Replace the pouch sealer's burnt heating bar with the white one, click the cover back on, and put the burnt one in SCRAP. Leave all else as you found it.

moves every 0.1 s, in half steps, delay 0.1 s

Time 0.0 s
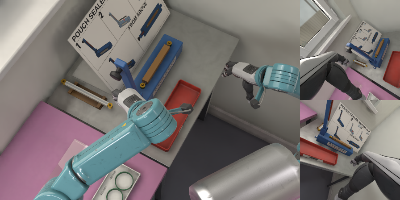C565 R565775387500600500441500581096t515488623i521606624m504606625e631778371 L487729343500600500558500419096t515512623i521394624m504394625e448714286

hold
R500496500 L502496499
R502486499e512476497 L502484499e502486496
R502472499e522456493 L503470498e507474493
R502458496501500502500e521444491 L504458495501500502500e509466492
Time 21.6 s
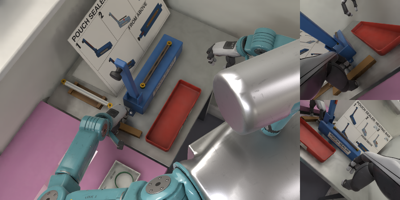C565 R557800422500600500413500549030t515524624i521569625m504570625e648754388 L470818372500600499458499409034t515478624i522429625m504429625e444745286

hold
hold
R477490501 L499478498
R448480500 L494458499
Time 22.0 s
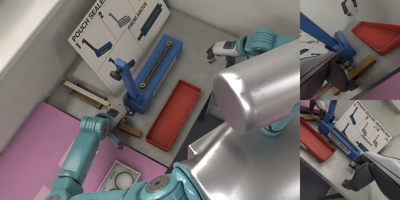C565 R557800422500600500413500549030t515524624i521569625m504570625e648754388 L470818372500600499459499409034t515478624i522429625m504429625e444745286

R420476501501500502500 L467454507
R405476504 L440462517502502499500
R398478504501502502500 L420472530
R395484503 L413482542500502500500
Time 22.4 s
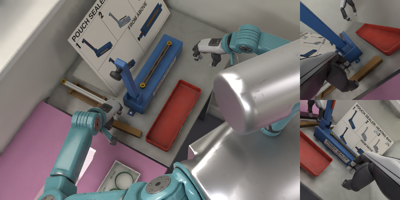C565 R542796422499600500413499549030t515524624i521569625m504570625e633760391 L463810374500600500458500409034t515478624i522429625m504429625e441741285

R392492503501500502500 L415488557500504500500
R392498503502500503500 L422492567500504500500
R396504505 L436492574500506500500
R405506504 L452492574500508500500t500498500i500502500m500502500
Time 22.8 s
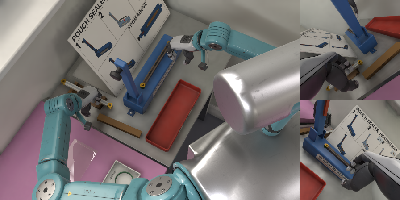C565 R519794423498600501413498549030t515524624i521569625m504570625e609763394 L446807386501600500456500410034t515478624i522429625m504429625e442740297

R427506504502500503500 L470496560499508503500t500495500m500501500
R452506502 L483498544499506503500t500498500m500501500
R477504501 L492498524t500495499i499503499m500502499
Lt500501500i499500500m500501500
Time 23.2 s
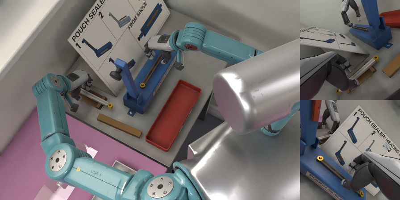C565 R502795425497600502413496549030t515524624i521569625m504570625e594762394 L439806399501600500451500413030t515475624i522431625m504430625e448739316

R500500500 Li500499500
Lm500499501
hold
hold
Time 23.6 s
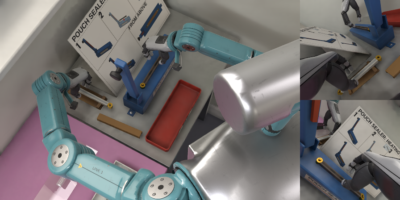C565 R502795424496600502413496549030t515524624i521569625m504570625e593762394 L438805400500600500451500413030t515476624i521431625m504431625e449738317

L499502498
hold
hold
hold
R501518502t500505500i500496500m500495500 L505518508
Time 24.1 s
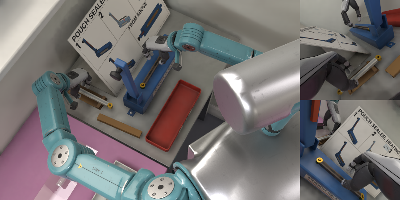C565 R502795424496600502413496549030t515524624i521569625m504570625e594762394 L438806400500600500451500413030t515476624i521431625m504431626e449738317

R504536502 L508536516t500498500i500502500m500503500
R504540502i500496500m500495500 L507540515i500501500m500501500
R504530502t500501500i500499500m500499500 L503530508t501492499i500504499m500503499
R502516499t500506499i500496499m500498499 L499522503t500501500i500499500m500501500
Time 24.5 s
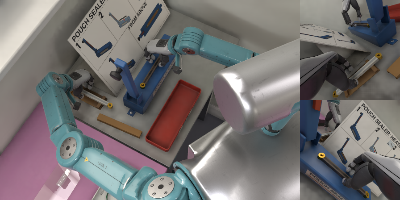C565 R502802425496600502413496549021t515529624i521565625m504564625e594763393 L439812402500600499451500413027t515474624i521432625m504432625e453740322

Rt500503500i500496500m500496500 L498518501t500496499i500502500m500502499
R500502500t500503500m500495500 Lt499500501i500500501m500502501
R500500500t500502501i500497501 L501504502t500497500i500503500m500505500
Rt500503500i500496500m500495500 Lt500497500i500504500
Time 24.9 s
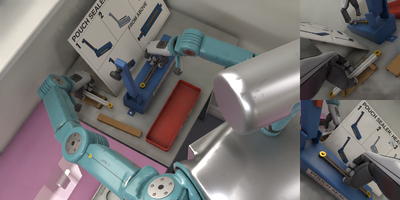C565 R502802425496600502413496549014t515532624i521561625m504560625e595763392 L439815402500600500451500413022t515471624i521433625m504435625e456740326

R500500500t500504500i500495500m500495500 Lt500496500i500505500m500506500
Rt500501500i500494500m500500499 Li500504500m500505500
Rt500505499i500497499m500498499 Lt500497500i500504500m500505500
Rt501512496i500494497m500496498 Lt500501500i500505500m500501500
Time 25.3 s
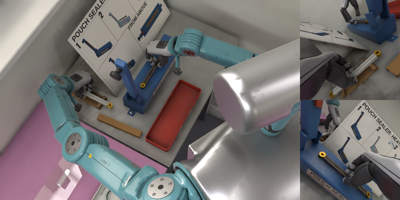C565 R502802425496600502413496549011t515532625i521558626m504559626e595763392 L439815402500600500451500413013t515468624i521439625m504441626e456740326

Rt502517494i499491495m500494497
Li500505500
Ri499490497m500494498 L499500498t500493499i500502499m500503499
R498496501 L499494498t501487497i499505498m500505498
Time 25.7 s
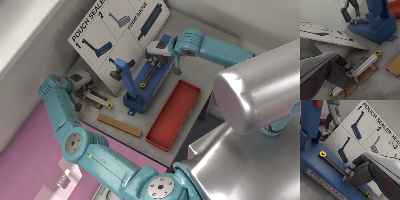C565 R502802425496600502413496549009t515534624i521558625m504559625e595763392 L439815402500600500451500413012t515469624i521443626m504442626e456740326

R498490501 L500488500t502482494i499508496m501506497
R497486499 L500482500
R500482500 L497476495t501485495i500510496m501507497
R500476500 L494474490
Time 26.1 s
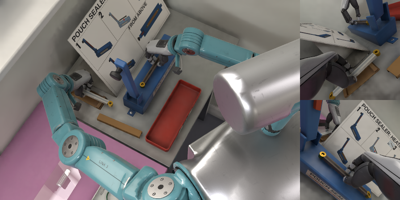C565 R502800425496600502413496549009t515534624i521558626m504558626e594763393 L439812402500600500451500413009t516466624i521442625m505442625e453740322

R500472500 L493474485
R500472500 L493478485
R500476500 L493482485
R500486500
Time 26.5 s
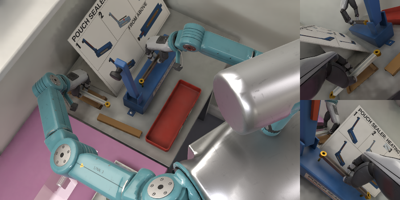C565 R502794425496600502413496549009t515534624i521558626m504558626e594762394 L437807399500600500451500413009t516466624i522442625m505442625e449739317

hold
hold
L500498500
hold
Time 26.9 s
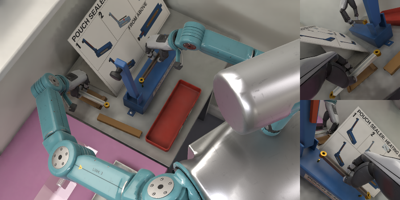C565 R502794425496600502413496549009t515534624i521558626m504558626e594762394 L437807399500600500451500413009t516466624i522442625m505442625e449739316

R504500500 L502498496
R526498500t500515495i499489496m501494497 L512498478500492500500e478500455
R554498499499500498500 L527496454500482500500
R583496496 L543494430500474500500
